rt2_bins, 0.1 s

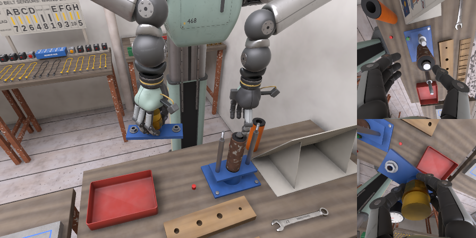R 454 -275 338, -7 -4 -100, 51 -86 0, 37, tips 0 -30 145, 23 9 147, 0 25 146, -23 16 146. L 456 22 278, -1 1 -100, 96 -28 -1, 68, tips 0 44 145, 23 -41 147, 0 -42 147, -23 -42 147. Base. Camera 927 -318 734, -76 19 -62, 26 96 -3

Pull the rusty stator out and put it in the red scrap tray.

0 128 128 128 128 128 128 209 128 128 128 128 128 128 128 128 128 128 128 128 131 127 118 128 128 128 118 128 128 128 128 128 128 128 128 128 128 128 128 128 128 128
